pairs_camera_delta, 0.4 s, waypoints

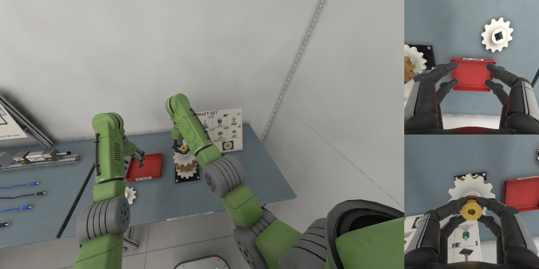R -94 73 691, 0 73 68, -100 3 -4, 16, tips 19 -15 145, 18 16 145, -18 16 145, -18 -16 145. L -338 144 662, 1 73 68, -99 12 -12, 54, tips 19 35 146, 18 -35 147, -18 -35 147, -18 35 146. Base. Camera 756, 0 -73 -68

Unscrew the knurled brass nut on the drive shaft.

R: position x=+0 y=-1 z=-2 rotation rx=+0.0 ry=-38.1 rz=-34.9 grip=-15 thumb thumb_x=-1 thumb_y=+23 thumb_z=-12 index index_x=+0 index_y=-36 index_z=-21 middle middle_x=+1 middle_y=-32 middle_z=-18 ring ring_x=+1 ring_y=+34 ring_z=-20 | L: position x=+0 y=+0 z=+0 grip=+1 thumb thumb_x=+0 thumb_y=+0 thumb_z=+0 index index_x=+0 index_y=+0 index_z=+0 middle middle_x=+0 middle_y=+0 middle_z=+0 ring ring_x=+0 ring_y=+1 ring_z=+1 | base forward=+0 left=+0 turn_left=+0.0
